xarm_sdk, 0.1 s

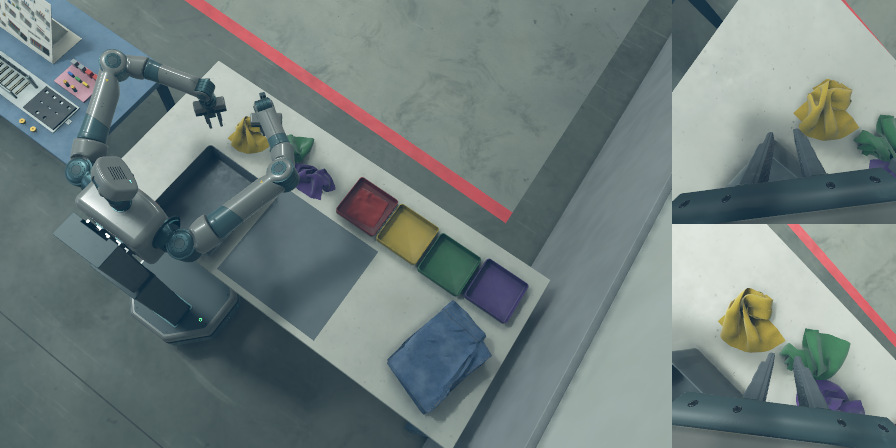R 718 -98 957, 12 8 -99, 59 -81 0, 34. L 610 116 962, 0 0 -100, 76 -65 0, 35. Base. Camera -116 -921 2976, 31 16 -94, 57 -82 5
right.set_servo_cartesian([717.6, -98.5, 957.2, 179.8, -8.1, 36.4])
right.set_gripper_position(229)
left.set_servo_cartesian([609.7, 115.7, 962.4, -180.0, 0.0, 49.3])
left.set_gripper_position(235)
base.move(0.0, 0.0, 0.0)

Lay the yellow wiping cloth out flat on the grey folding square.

right.set_servo_cartesian([718.1, -97.2, 953.2, 179.9, -7.7, 36.1])
left.set_servo_cartesian([611.6, 114.5, 958.5, -180.0, 0.0, 49.8])
base.move(0.0, -0.2, 0.0)
